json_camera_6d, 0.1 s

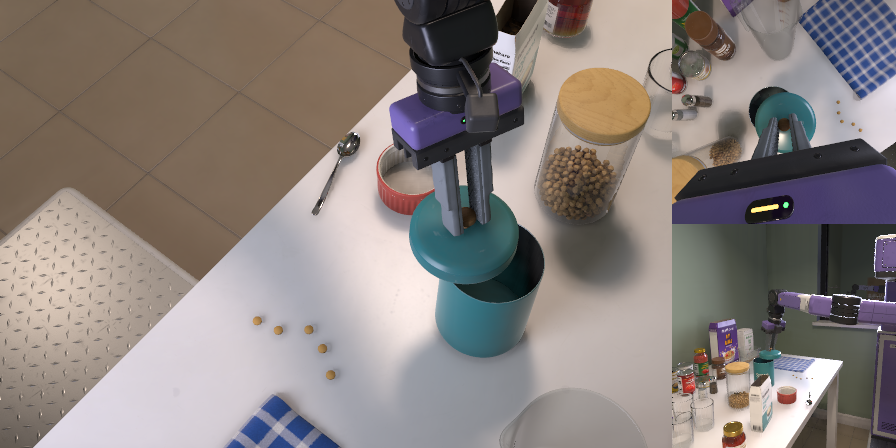R 129 -10 826, 17 74 65, -90 39 -21, 19. Camera 891, -4 -55 -84
{"arm": {"position": [0.129, -0.010, 0.826], "rotation": [0.408, 0.551, -0.728, -0.896, 0.393, -0.206], "gripper": 0.019}}

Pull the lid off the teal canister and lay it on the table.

{"arm": {"position": [0.090, -0.023, 0.837], "rotation": [0.276, 0.598, -0.752, -0.954, 0.267, -0.137], "gripper": 0.000}}
